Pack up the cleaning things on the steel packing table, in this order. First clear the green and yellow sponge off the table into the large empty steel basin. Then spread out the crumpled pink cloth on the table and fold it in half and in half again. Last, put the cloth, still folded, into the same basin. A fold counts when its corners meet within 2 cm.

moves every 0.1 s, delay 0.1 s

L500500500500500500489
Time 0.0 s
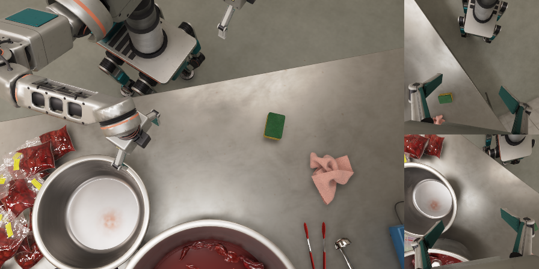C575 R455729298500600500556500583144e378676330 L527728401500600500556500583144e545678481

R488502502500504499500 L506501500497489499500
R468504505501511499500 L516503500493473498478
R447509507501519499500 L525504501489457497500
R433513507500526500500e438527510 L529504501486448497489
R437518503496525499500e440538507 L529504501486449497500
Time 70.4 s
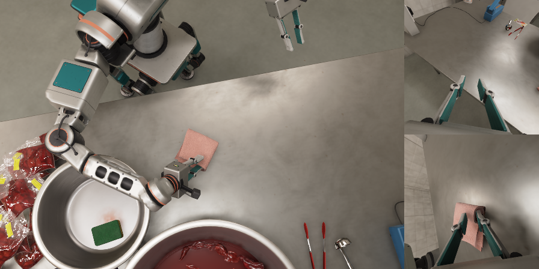C575 R496791295548573548495557418026e392750305 L581755396540574446420500441036e582735506

R490496488
R485494479499501501504
R481484479493504506500
R481472487487508512512
R484469503481512517500
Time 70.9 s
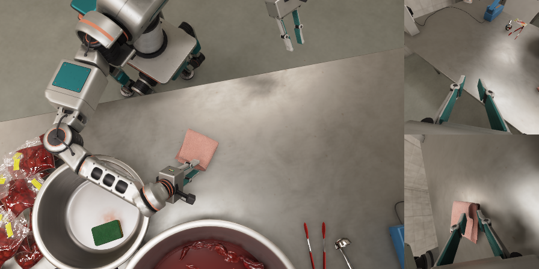C575 R490785289545580540488550414042e390749306 L581755395540574446420500441036e582735506

R487474516477515520515
R490484526476516521500
R492491530476516521500
R495494523482512515500
hold
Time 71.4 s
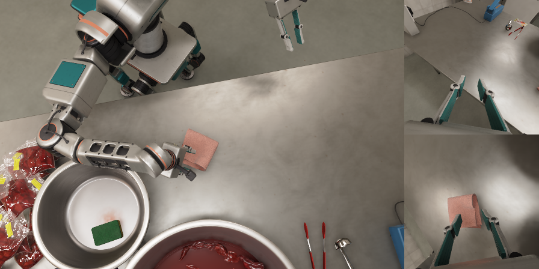C575 R487780298528596509463520409057e389743307 L581756396540574446420500441036e582735505

hold
R500500502
hold
hold
R504517498
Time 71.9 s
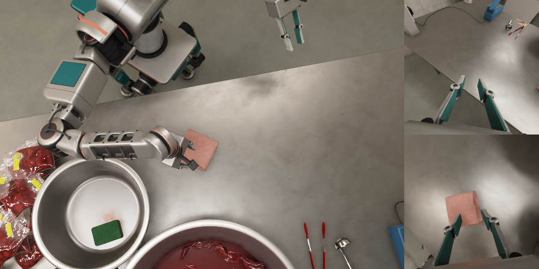C575 R487779299525597505460515410057e390742307 L581755396540574446420500441036e582735506

R508533495
R509544494
R508543495e500508499
R505537497e500508499
R502530500e497506500
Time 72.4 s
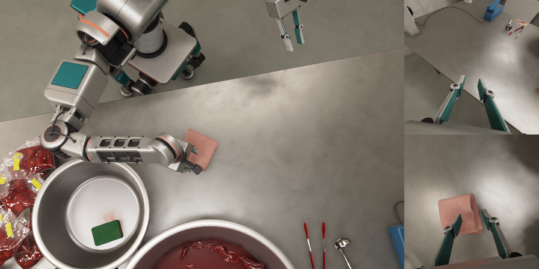C575 R489793297525597505460515410057e391745306 L581755396540574446420500441036e582735506

R502520503
R503511506500500500481
R504502510
R505502512500500500462
R506501513
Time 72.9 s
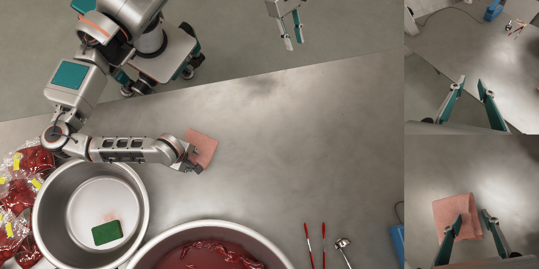C575 R490797300525597505460515410039e391746306 L581755396540574446420500441036e582735506

R505501512500500500490
R504502508500500500490
R503503505500500500490
R502503502500500500490
R500504501500500500490
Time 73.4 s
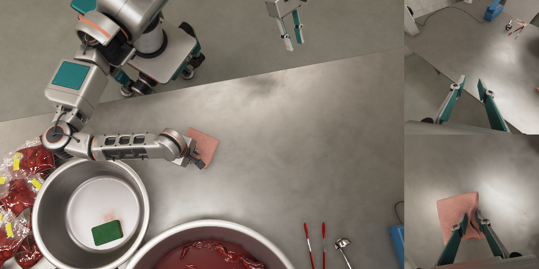C575 R492797303526596505460516410015e392746306 L581756396540574446420500441036e582735505

R499504500500500501494
R499504500500500501491
R500504500500500501494
R499504499500500501495
R499504499500500501494
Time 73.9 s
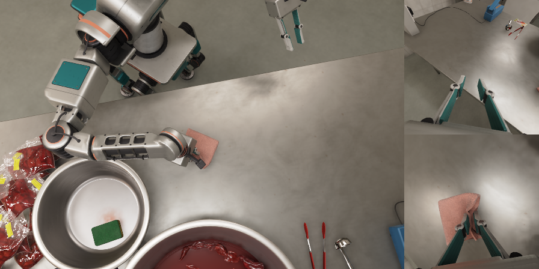C575 R492797303526597506460516410010e392746305 L581756396540574446420500441036e582735505

R499504499499500501495
R499504499499500500495
R499503499500500500495
hold
R499504499500500501500
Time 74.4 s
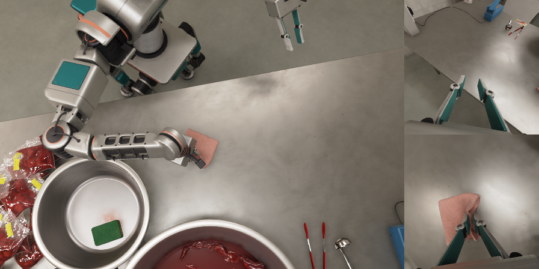C575 R492797303526596506460516410010e392746306 L581756396540574446420500441036e582735505

hold
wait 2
R499495499
R500485500
R501474503
R503466506
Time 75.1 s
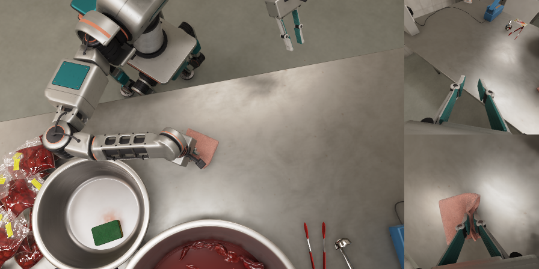C575 R492795303525597505460515410009e393745305 L581756396540574446420500441036e582735505

R503471507
hold
hold
R500499500
hold
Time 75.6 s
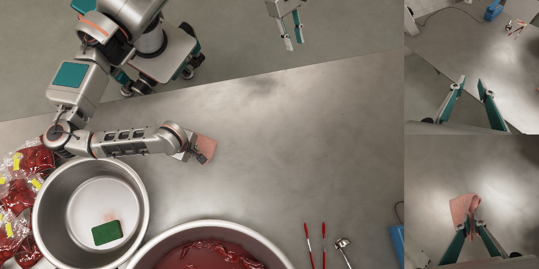C575 R493787305525597505460515409009e394742305 L581755396540574446420500441036e582735505

hold
hold
R500499500 L500499500
R500492500499500499500e499498501 L499491501499500499500e497493502
R499481501e499493503 L498480501e492482504
R499470501499500498500e499485505 L497468502499500498500e486471507
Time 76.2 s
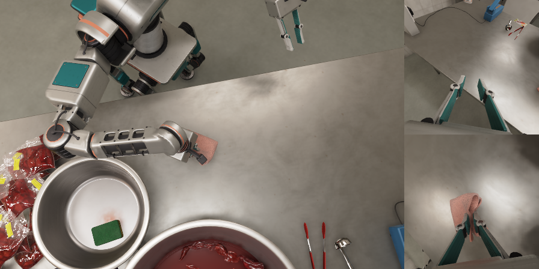C575 R493785305526597505460515409009e394742306 L581753396540574446420500441036e581733506

R498462501e500478507 L496461502e482463507
R499460501499500499500e501473508 L497459501e481460507
R500465500e502472508 L500466500500500500500e482463507
R501469500e502471508 L501470499e483465507
R501471500e502471508 L501472500e484467506
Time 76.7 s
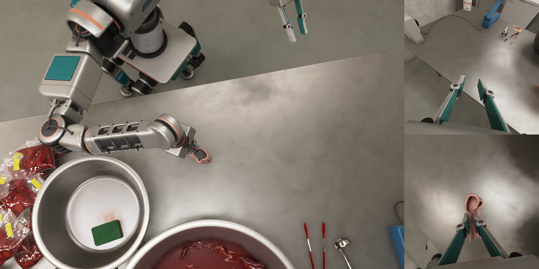C575 R492771305527596504461515409009e394732308 L580739396541573445420501441036e574718509

R500472500e502471508 L501472500500500501500e485467505
R500474499501500501500e503471507 L502475499e486469504
R501478499e503474506 L503479498501500501500e487471502
R501484499e504477506 L503486498501500501500e490475502
R501492499501500501500 L502493498e493482502
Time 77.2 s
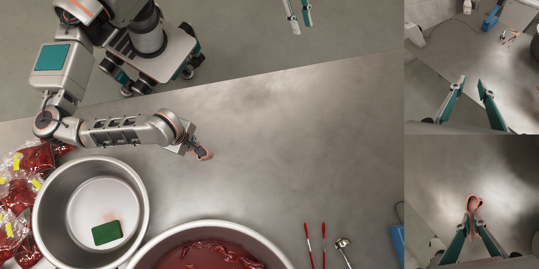C575 R493760305526596505461515409009e395721311 L580729396541573446420501440036e569706510

R500497500500500501500 L502499499500500501500e497492502
R500501500 L501502500500500501500
hold
R501499500500500500500
hold
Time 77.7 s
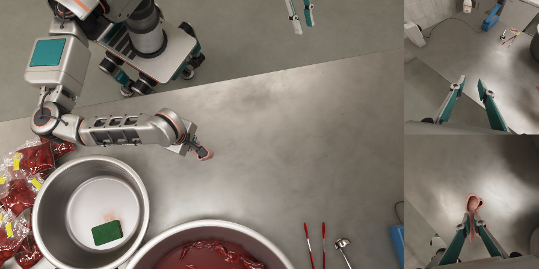C575 R493760305525597505461515409009e396719312 L581729395540574446420500441036e568704510

R500498500
hold
hold
L500499500
hold
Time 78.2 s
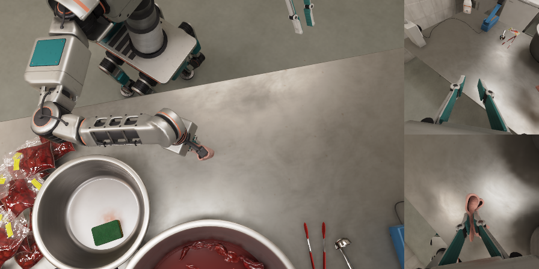C575 R493759305525597505461515409009e396719312 L581728396540574446420500440036e568704510

hold
hold
hold
hold
hold
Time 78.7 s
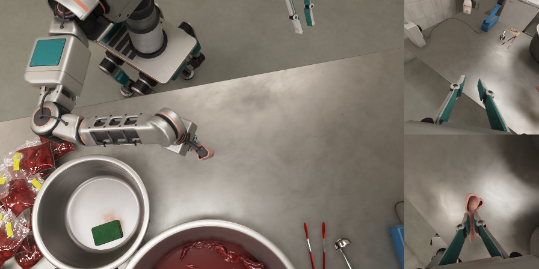C575 R493759305525597505461515409009e396719312 L581728396540574446420500440036e568704510

hold
hold
hold
hold
hold
